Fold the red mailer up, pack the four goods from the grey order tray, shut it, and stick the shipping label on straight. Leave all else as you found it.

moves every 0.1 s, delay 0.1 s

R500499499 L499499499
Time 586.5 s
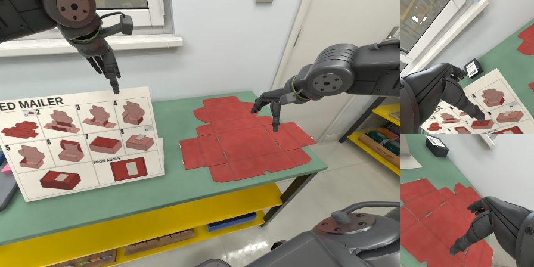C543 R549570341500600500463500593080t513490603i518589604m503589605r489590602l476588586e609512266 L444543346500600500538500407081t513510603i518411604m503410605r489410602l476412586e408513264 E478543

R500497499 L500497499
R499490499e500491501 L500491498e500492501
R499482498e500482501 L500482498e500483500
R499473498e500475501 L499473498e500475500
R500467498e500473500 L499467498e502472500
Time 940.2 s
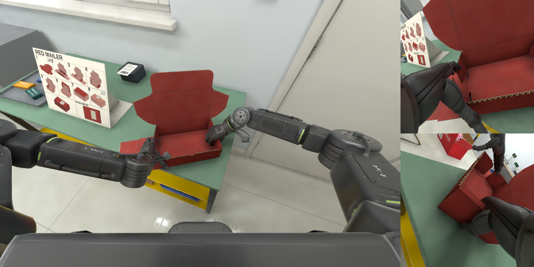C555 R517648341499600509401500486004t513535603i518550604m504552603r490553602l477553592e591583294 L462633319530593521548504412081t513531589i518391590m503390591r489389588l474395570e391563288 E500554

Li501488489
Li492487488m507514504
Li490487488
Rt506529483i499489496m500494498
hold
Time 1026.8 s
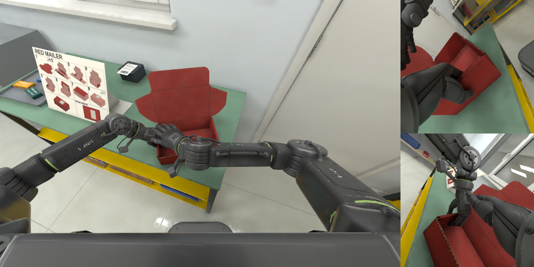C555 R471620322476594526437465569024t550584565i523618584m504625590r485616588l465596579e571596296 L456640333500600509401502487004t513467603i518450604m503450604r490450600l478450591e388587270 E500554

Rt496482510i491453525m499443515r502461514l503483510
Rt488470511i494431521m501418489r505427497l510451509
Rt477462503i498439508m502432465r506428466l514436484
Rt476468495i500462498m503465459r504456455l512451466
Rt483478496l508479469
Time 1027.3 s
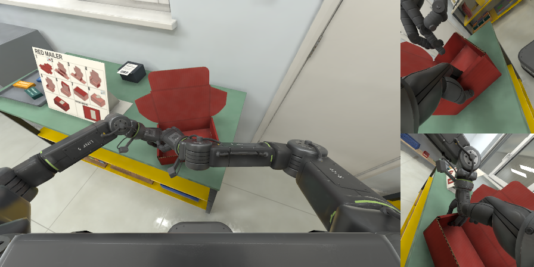C555 R471620322476594526437465569000t536560574i514557608m504545587r490546588l473553584e571596296 L456640333500600509401502487004t513467603i518450604m503450604r490450600l478450591e388587270 E500554

Rt492490498i500494498l503498484
Rt497497498i501495499m500500497r500500497l501500494
R499501499501499500500t497498498i500497499m500500499
R496501498502499501500i500499500
R492503496504498502500t499499499i500499500
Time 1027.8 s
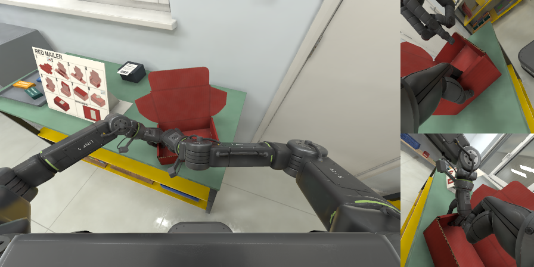C555 R471620322476593526436464569000t519539569i515539604m505537563r492534556l481532550e571596296 L456640333500600509401502487004t513467603i518450604m503450604r490450600l478450591e388587270 E500554

R489504495505497503500t500499500i500501501
R486505494507496503500
R485505493508496503500
R485507494507496503500
R486509494506497503500
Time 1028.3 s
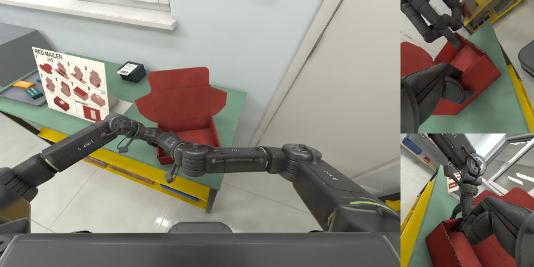C555 R466622320472590532435457563000t518537568i515539604m505537563r492534556l481532550e569599294 L456640333500600509401502487004t513467603i518450604m503450604r490450600l478450591e388587270 E500554

R488510496
R491510497
R495508498
R498505499
hold
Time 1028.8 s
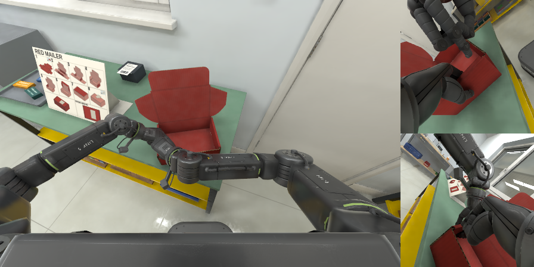C555 R461625319469588536434452559000t518537568i515539604m505537563r492534556l481532550e565603291 L456640333500600509401502487004t513467603i518450604m503450604r490450600l478450591e388587270 E500554

hold
hold
R501501500 Lt501479490i498512495m501509496
R501503500 Lt501482492i498511496m501508496r500503499
R501504500 Lt500483493i499510497m501507497
R502504500 Lt501484494i500509498m500506498r500502499
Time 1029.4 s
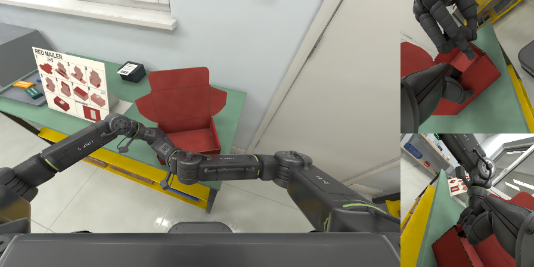C555 R460627319469588536434452559000t518537568i515539604m505537563r492534556l481532550e565603291 L456640333500600509401502487004t513467603i517450604m504450604r489450600l478450591e388587270 E500554

R502504501 Li500508498
R501504501 L500502500
Lt501485494
Li500507497
hold
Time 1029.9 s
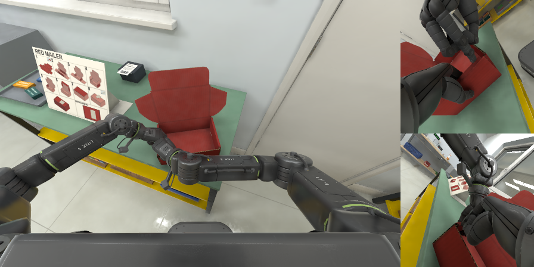C555 R461628319469588536434452559000t518537568i515539604m505537563r492534556l481532550e565604291 L456640333500600509401502487004t513467604i517450605m503450604r489450600l478450591e388587270 E500554

hold
R501501499i499502501
R501502499
R501503499
R501504499i499502501
R501505500i500501500
R501505500
R501506500500500500500
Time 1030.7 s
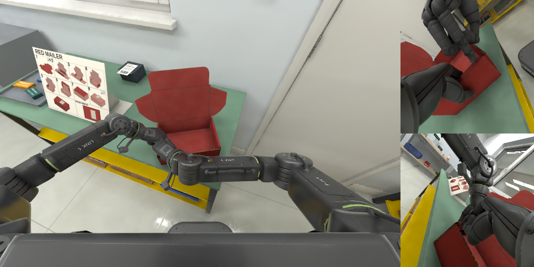C555 R461629319468588536435452558000t518537568i514541605m505537563r492534556l481532550e566604290 L456641333500600509401502487004t513467604i517450604m503450604r489450600l478450591e388587271 E500554

R501507500i499502501
R501508500 Lt500486494i500507498r501502499
R501509500
R500510501i500499500
R500511501e500500500
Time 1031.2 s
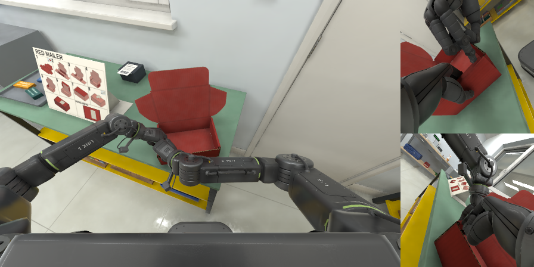C555 R461629319467587537435451558000t518537568i514543605m505537563r492534556l481532550e566605290 L455641334500600509401501486005t513467603i517450605m503450604r490450600l478450591e388588271 E500554

hold
R500511502i500496499
Lr500501499l499500500
Ri501495498
Ri501494498
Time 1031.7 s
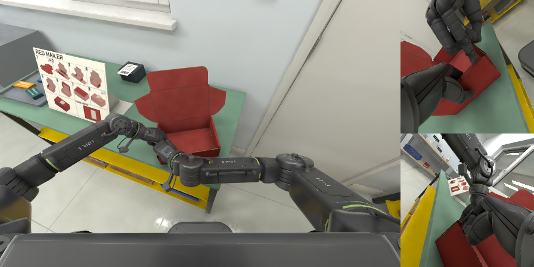C555 R461629319467587537435451558000t518537568i514545606m505537563r492534556l481532550e566605290 L455641334500600509401501486005t512467603i517450605m503450604r490450600l478450591e388588271 E500554

hold
hold
R500512503i501493498
R500513503i501492497
R500514503
R500515503i501491497
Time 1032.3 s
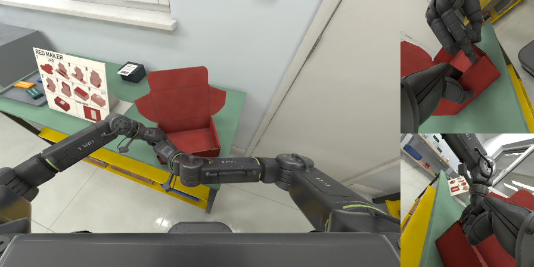C555 R461629319467587537435450558000t518537568i514545606m505537563r492534556l481532550e566605290 L455641334500600509401501486005t512467603i517450605m503450604r490450600l477450591e388588271 E500554

R500516502i502490497
Ri502489496
R500517503 Lt502485494r499500500
Ri502487496
hold
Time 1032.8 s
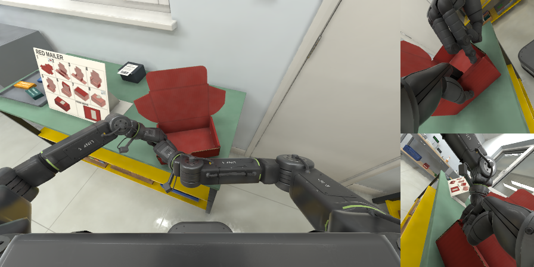C555 R461630319466586538435450557000t518537568i513547606m505537563r492534556l481532550e567605290 L455641334500600509401501486005t512468603i517450605m503450604r490450600l477450591e388588271 E500554

Ri503485495
R500516504i503485495 Lt501485494i500507497m501507496r501499501
Ri503484494
Ri502483494
Ri500481493
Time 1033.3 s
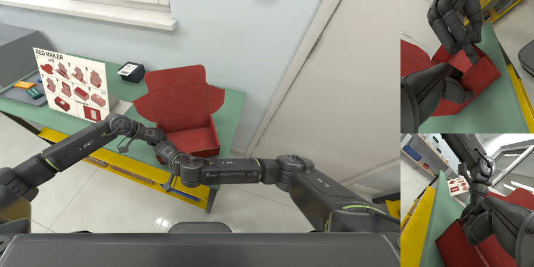C555 R461630319466586538436449557000t518537568i517547607m505537563r492534556l481532550e567605290 L455641334500600509401501486005t512468604i518451604m504451604r490449601l477450591e388588271 E500554

R500513501i495476491
R501510500t499500500i493475490
R502509504
R501508504i504478490 Lt502486495m500507498
R499507503i506479490
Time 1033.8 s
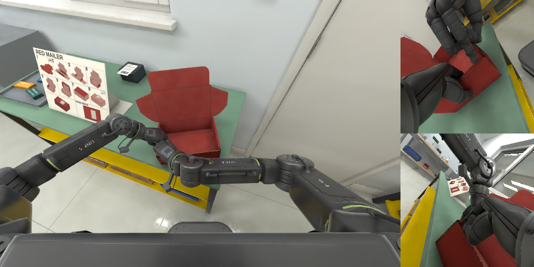C555 R461629319466586537436450558000t518537568i514543605m505537563r492534556l481532550e566605290 L456641334500600509401501486005t512467603i518450604m504449604r490448601l477449591e388588271 E500554

R499505502i506479490
R499504501
R500502500
Ri506482490
Ri506484491
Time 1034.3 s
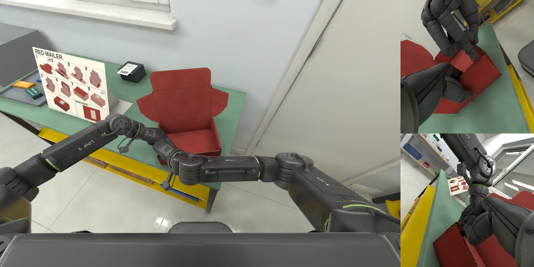C555 R461629319468587537435451558000t517537568i515536603m505537563r492534556l481532550e566604290 L456641333500600509401502487005t513466603i518449605m505449605r490448601l477448591e388588271 E500554

hold
Ri505487492
Ri500499500
R500499499i499506503
Ri499507504
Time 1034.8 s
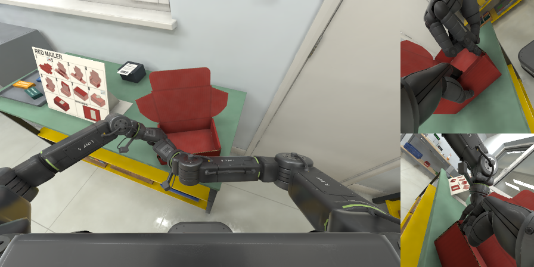C555 R461629319468588536435452559000t517536568i517528599m505537563r492534556l481532550e566604290 L456641333500600509401502487005t513466604i518449605m505449605r490448601l477449591e388587270 E500554

Ri499504502
R500499499i499505502 Lt502486494i499508498m499508496l501502500
R500499499
Ri499506502
Ri499506502
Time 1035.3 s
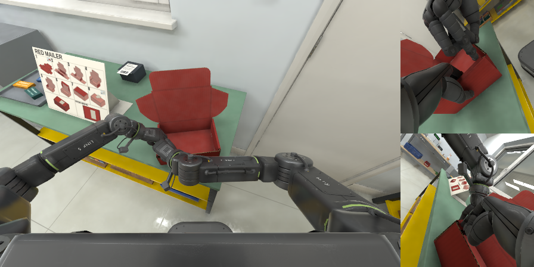C555 R461629319468588536434452558000t517537568i515537603m505537563r492534556l481532550e566604290 L456641333500600509401501486005t512467604i518450605m503450604r490448601l477449592e388587270 E500554

hold
hold
Ri499505501 Lt501492498i500504499m500504499l500501500
Lt500499500i500499500m500500501l500499500
Lt500501500m500499500r500499500
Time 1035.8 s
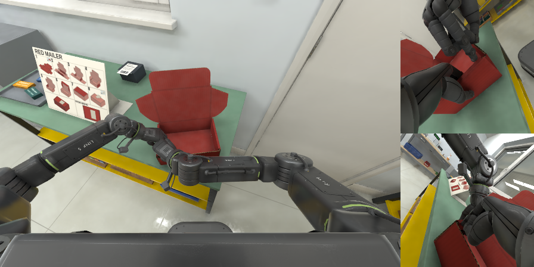C555 R461629319468588536434452558000t517537567i515539604m505537563r492534556l481532550e566604290 L456641333500600509401501487005t512468604i518450605m503450604r490448601l477449592e388587270 E500554

Ri499506502 Lt500501500i500498500m500498500r500498500l500498500
Lt500502499i500498500m500498499r500497500l500497500
Lt500502500i500497500m500497500r500496500l500497500
Lt501511500i500491500m500491500r500491501l500491500
Lt501514500r500491501l500491500
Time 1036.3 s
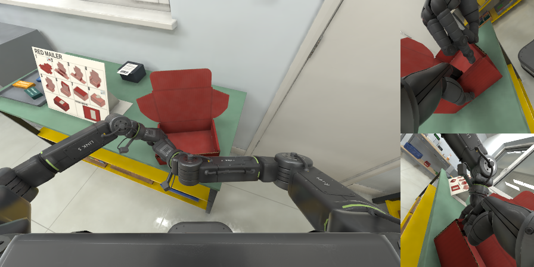C555 R461629319468588536434452559000t517537567i514544606m505537563r492534556l481532550e566604290 L456641333500600509401502486012t512471604i518447605m503447604r490445601l477446592e389587270 E500554

Ri500499500 Lt501511500r500495501
Ri500498499 Lt500505500r500499500
Ri501496499
Lt500499500l500499500
Ri500498499
hold
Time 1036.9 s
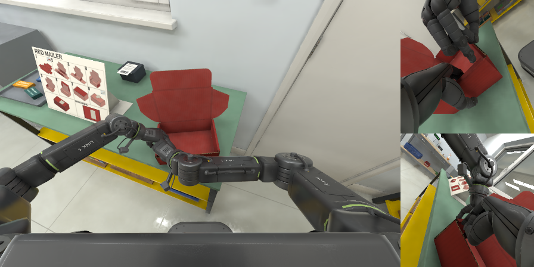C555 R461629319468588536434452558000t517537567i514542605m505537563r492534556l481532550e566604290 L456641333500600509401502486031t513483604i518439605m503439605r490438602l477437592e389587270 E500554

hold
hold
hold
L501499498
hold
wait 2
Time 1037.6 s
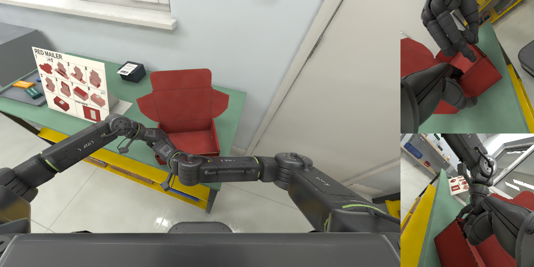C555 R461629319468588536434452558000t517537567i514540604m505537563r492534556l481532550e566604290 L456641333500600509401502486031t513482604i518439605m503439605r490438602l477437592e388587270 E500554

R502491498
R505483499
R512477502498500499500
R521476506497500498500e517480514
R531478511494501496500
R538481516493502495500
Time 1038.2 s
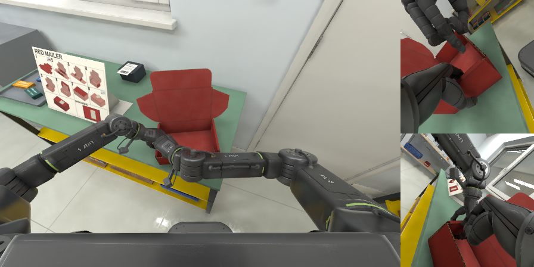C555 R464623319469589535434454559000t517537567i514540604m505537563r492534556l481532550e569601292 L456641333500600509401502486031t513482604i518439605m503439605r490438602l477437592e389587270 E500554

R542483519491502494500
R543485520491502493500
R543486519491501493500e533465506
R541486518491501494500
R535488515492501495500
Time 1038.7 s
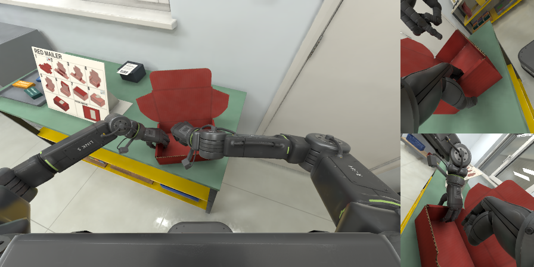C555 R481616327478594525432467566000t517537567i514540604m505537563r492534556l481532550e582588296 L456641333500600509401502486031t513482604i518439605m503439605r490438602l477437592e388587270 E500554

R528490511494501496500
R517493507496501497500
hold
hold
R501500499
